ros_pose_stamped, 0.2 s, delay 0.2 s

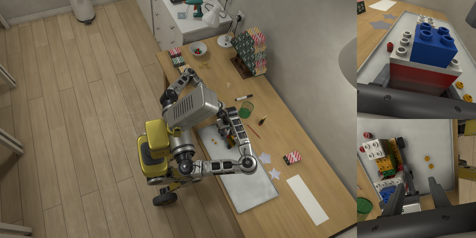R 336 -12 140, 0 0 -100, -99 -15 0, 44. L 401 -10 41, 14 -94 -31, -99 -15 0, 64. Base. Camera -115 -569 1454, 14 46 -88, 97 -24 2
right_pose: {position: {x: 0.3364, y: -0.0119, z: 0.1404}, orientation: {x: 0.757, y: -0.653, z: 0.000, w: 0.001}}
right_gripper: {position: 0.0444}
left_pose: {position: {x: 0.4014, y: -0.0098, z: 0.0407}, orientation: {x: 0.614, y: -0.528, z: 0.446, w: 0.382}}
left_gripper: {position: 0.0635}
base: {forward: 0.0000, left: 0.0000, turn_left: 0.000}

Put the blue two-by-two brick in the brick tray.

right_pose: {position: {x: 0.3935, y: 0.0174, z: 0.1413}, orientation: {x: 0.758, y: -0.653, z: -0.004, w: -0.001}}
left_pose: {position: {x: 0.4016, y: -0.0098, z: 0.0407}, orientation: {x: 0.613, y: -0.528, z: 0.447, w: 0.382}}
left_gripper: {position: 0.0534}
